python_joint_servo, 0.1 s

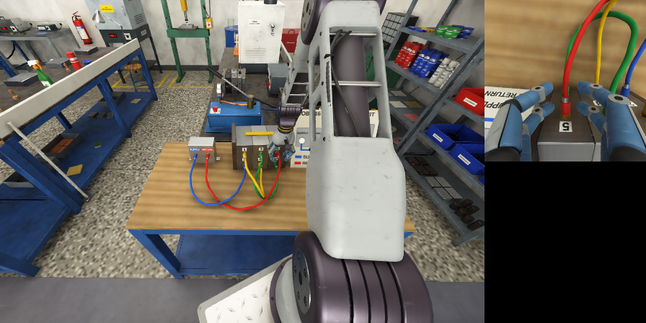R joints 28 47 102 0 30 -98, 669 -267 956, 0 0 -100, 35 94 0, 36, tips 19 -26 147, 18 26 147, -18 26 147, -18 -27 147. Torso joints 572. Base. Head -25 45. Camera 176 156 1547, 64 -30 -71, -42 -91 0
arm.servo_j([0.492, 0.825, 1.784, -0.003, 0.532, -1.707])
arm.gripper.move(0.036)
arm.move_thumb(0.019, -0.026, 0.147)
arm.move_index(0.018, 0.026, 0.147)
arm.move_middle(-0.018, 0.026, 0.147)
arm.move_ring(-0.018, -0.027, 0.147)
torso.move(0.572)
base.move(0.000, 0.000, 0.000)
head.move(-0.437, 0.785)

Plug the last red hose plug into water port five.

arm.servo_j([0.495, 0.732, 1.854, -0.003, 0.556, -1.710])
arm.gripper.move(0.035)
arm.move_ring(-0.018, -0.026, 0.147)
head.move(-0.439, 0.785)
